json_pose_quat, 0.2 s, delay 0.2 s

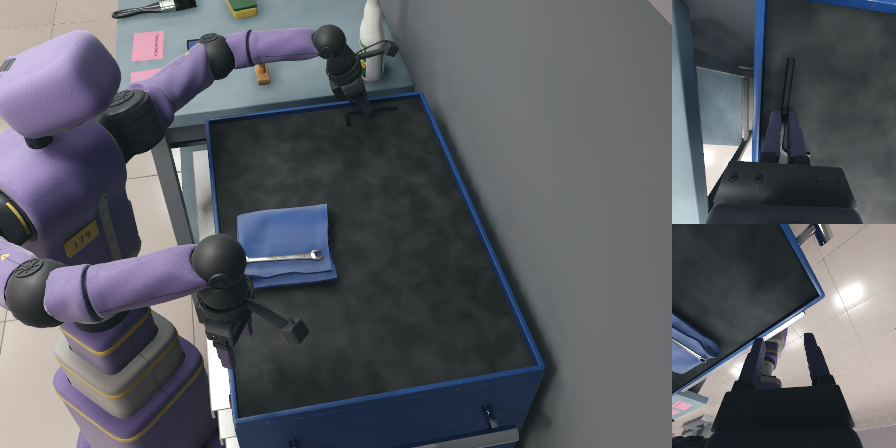R 448 -49 102, 0 0 -100, 26 -96 0, 44. L 258 576 14, 30 28 -91, 69 -73 0, 7. Camera 856 -389 906, -39 55 -74, 83 56 -1
{"right": {"position": [0.448, -0.049, 0.102], "rotation": [0.001, 0.991, 0.133, -0.001], "gripper": 0.044}, "left": {"position": [0.258, 0.576, 0.014], "rotation": [0.078, -0.908, -0.362, -0.196], "gripper": 0.007}}

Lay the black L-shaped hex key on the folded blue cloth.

{"right": {"position": [0.449, -0.049, 0.102]}, "left": {"position": [0.261, 0.557, 0.043], "rotation": [0.077, -0.910, -0.358, -0.195], "gripper": 0.005}}
